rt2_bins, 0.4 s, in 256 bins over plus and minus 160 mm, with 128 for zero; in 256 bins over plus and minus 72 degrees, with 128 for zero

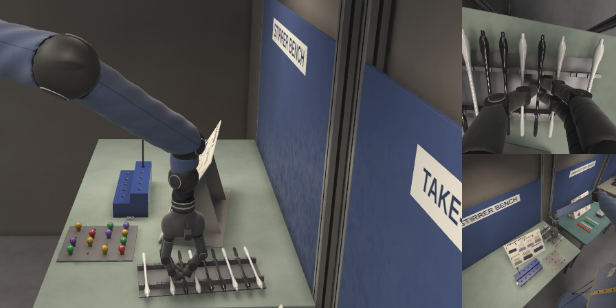R 687 -500 34, 0 0 -100, -98 19 0, 3, tips 0 -14 177, 15 11 179, -15 11 179. Base. Camera 268 -1819 866, 36 87 -34, 93 -37 3

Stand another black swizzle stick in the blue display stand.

0 128 128 137 128 128 128 255 128 142 121 128 118 124 128 118 124 128 128 128
